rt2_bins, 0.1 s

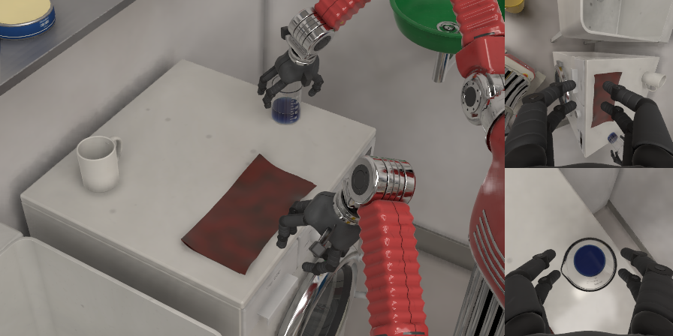R 311 -639 927, 6 -40 -92, -98 -17 1, 97, tips 19 -57 147, 18 56 147, -18 56 147, -18 -55 147. L 449 -87 1026, 35 -35 -87, 61 -61 50, 39, tips 18 28 146, 18 -28 147, -18 -28 147, -18 28 147. Camera 745 720 1973, -19 -72 -67, -97 24 1

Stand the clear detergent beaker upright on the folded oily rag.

0 128 127 126 128 128 128 60 128 128 128 128 128 128 128 128 128 128 128 128 128 128 128 128 128 128 175 128 128 128 128 128 128 128 128 128 128 128 128
